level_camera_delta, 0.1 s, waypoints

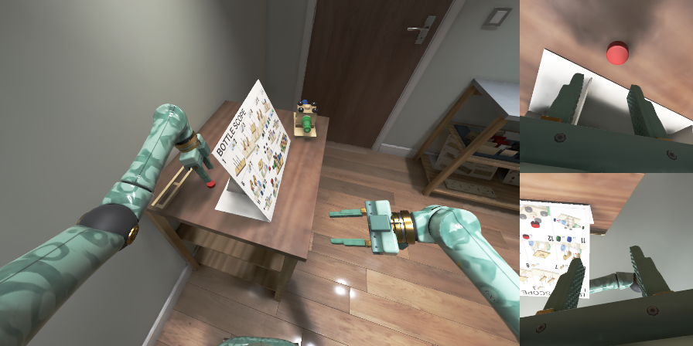R 186 451 224, -87 45 21, -10 26 -96, 54. L -175 493 447, 28 96 -1, -4 3 100, 52. Base. Head 3 48. Camera 1333, 0 74 67, 100 0 0

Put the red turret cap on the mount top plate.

R500499500500499500500 L500510510503513507500 B500500500 E498501
